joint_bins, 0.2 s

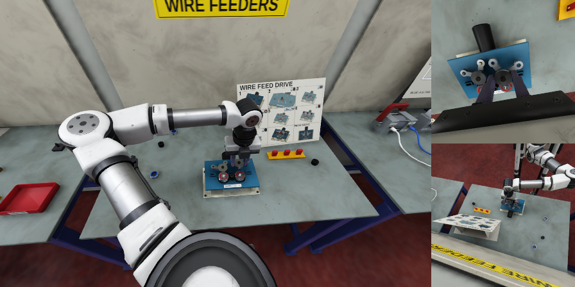R joints -46 101 88 127 80 85 -81, 607 -117 111, 1 0 -100, 1 -100 0, 36. Torso joints 607. Base. Head -4 47. Camera 250 -6 599, 68 -5 -73, -7 -100 0

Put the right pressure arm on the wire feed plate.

129 128 130 128 129 128 126 0 128 128 128 128 128 128
